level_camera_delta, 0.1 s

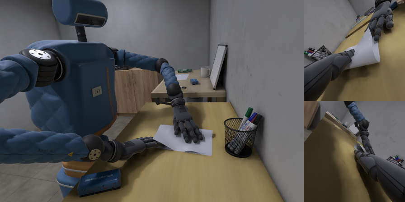R -75 392 486, 25 95 20, 73 -32 61, 28, tips 59 103 74, 33 143 96, 6 153 101, -22 145 97. L 97 379 612, 3 99 -17, -19 17 97, 29, tips 58 -103 74, 33 -143 96, 6 -155 99, -22 -145 97. Camera 1100, -3 32 95, 100 9 0

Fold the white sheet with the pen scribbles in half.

R498500499499500502485t500501500i500499501m500491509r500500500 L500502501502500500498t500500500i500500500m500504505r500501501
